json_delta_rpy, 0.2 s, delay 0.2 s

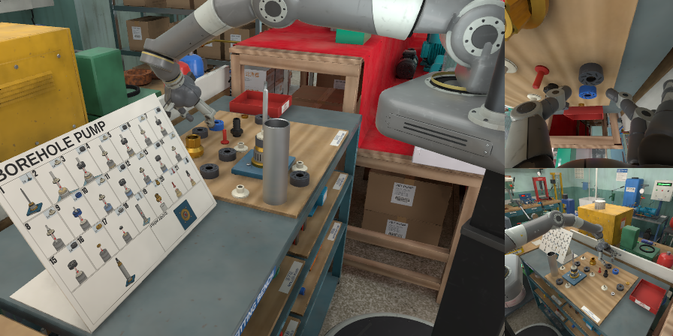R 784 143 73, 15 -52 -84, 97 24 2, 62, tips 0 -44 176, 30 124 157, 0 42 178, -30 123 158. Base. Camera -238 860 546, 65 -60 -47, -68 -73 0

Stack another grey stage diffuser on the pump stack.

{"arm": {"position": {"x": 0.4, "y": 0.0, "z": -0.7}}}
